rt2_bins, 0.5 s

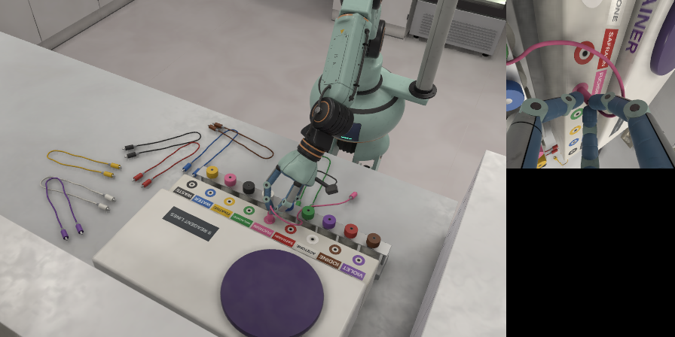R 677 59 153, 59 -23 -77, 69 -35 63, 7, tips 0 -18 146, 8 1 143, -7 2 144. Base. Camera 1360 392 1027, -62 -35 -70, -50 86 1

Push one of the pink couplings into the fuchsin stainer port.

0 117 133 147 129 132 129 200 128 127 128 144 138 134 111 137 133 128 128 128
